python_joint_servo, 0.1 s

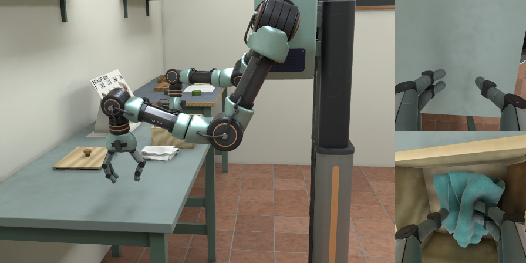R joints 19 40 66 48 -93 76, 483 -498 52, 0 19 -98, -1 -98 -19, 41, tips 0 -29 145, 12 29 146, -12 28 146. L joints 19 0 91 11 -110 4, 512 197 85, -1 -17 -98, -100 -1 1, 50, tips 0 34 146, 12 -33 147, -12 -33 147. Torso joints 800. Base. Camera 110 1551 563, 13 -96 -24, -99 -13 -2
right.servo_j([0.334, 0.693, 1.154, 0.832, -1.619, 1.320])
right.gripper.move(0.041)
right.move_thumb(0.000, -0.029, 0.145)
right.move_index(0.012, 0.029, 0.146)
right.move_middle(-0.012, 0.028, 0.146)
left.servo_j([0.337, 0.003, 1.582, 0.189, -1.917, 0.077])
left.gripper.move(0.050)
left.move_thumb(0.000, 0.034, 0.146)
left.move_index(0.012, -0.033, 0.147)
left.move_middle(-0.012, -0.033, 0.147)
torso.move(0.800)
base.move(0.000, 0.000, 0.000)

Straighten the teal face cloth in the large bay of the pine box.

right.servo_j([0.345, 0.690, 1.131, 0.875, -1.629, 1.309])
right.gripper.move(0.034)
right.move_thumb(0.000, -0.023, 0.144)
right.move_index(0.012, 0.023, 0.145)
right.move_middle(-0.012, 0.023, 0.145)
left.move_thumb(0.000, 0.035, 0.146)
left.move_index(0.012, -0.032, 0.147)
